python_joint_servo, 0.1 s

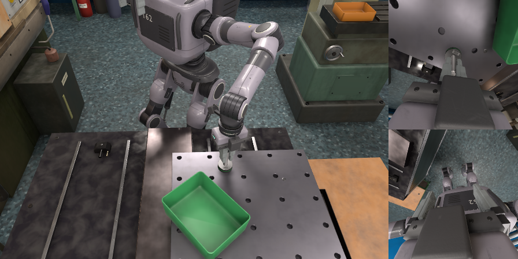R joints 125 -2 -66 79 -57 115 -84, 277 35 320, 0 0 -100, 0 -100 0, 94. L joints -32 114 12 71 -63 77 -129, 405 601 55, 0 0 -100, 89 -45 0, 13. Torso joints 331. Camera 899 914 769, -51 -47 -72, -68 73 1
right.servo_j([2.177, -0.038, -1.144, 1.378, -0.990, 2.008, -1.459])
right.gripper.move(0.094)
left.servo_j([-0.555, 1.990, 0.213, 1.240, -1.099, 1.347, -2.257])
left.gripper.move(0.013)
torso.move(0.331)

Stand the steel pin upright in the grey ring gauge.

right.servo_j([2.177, -0.039, -1.145, 1.376, -0.990, 2.008, -1.460])
left.servo_j([-0.559, 1.988, 0.213, 1.239, -1.098, 1.344, -2.258])
left.gripper.move(0.030)
